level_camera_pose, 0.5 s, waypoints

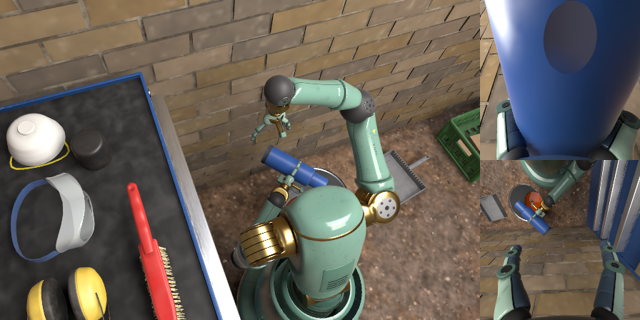R 111 855 527, 0 100 0, -94 0 -35, 83, tips 0 -50 96, 0 49 97. L 267 1313 664, 52 0 85, -10 99 6, 55, tips 0 39 92, 0 -27 96. Camera 1741, 3 89 46, 100 -4 0
R528714382500600500406500465083t500500500i500500500 L567828416552500585490599506055t500500500i500500500

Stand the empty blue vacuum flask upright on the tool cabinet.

L563828417549499587519598490040t500453486i500548466
